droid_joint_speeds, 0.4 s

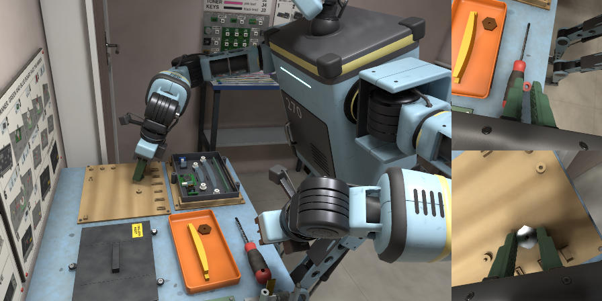R joints 100 16 -87 88 -122 89 92, 559 -50 874, 29 -10 -95, -33 -94 -1, 28. L joints 99 94 -85 125 -61 66 -70, 333 330 949, -2 -59 -81, -100 2 1, 12. Torso joints 431. Base. Camera 599 758 1399, -30 -82 -48, -95 29 9

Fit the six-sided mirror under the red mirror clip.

[0.12, 0.04, 0.09, 0.21, 0.12, 0.18, 0.03, 1.00, 0.00, 0.00, 0.00, 0.00, 0.00, 0.00, 0.00, 1.00, 0.000, 0.000, 0.000, 0.000]
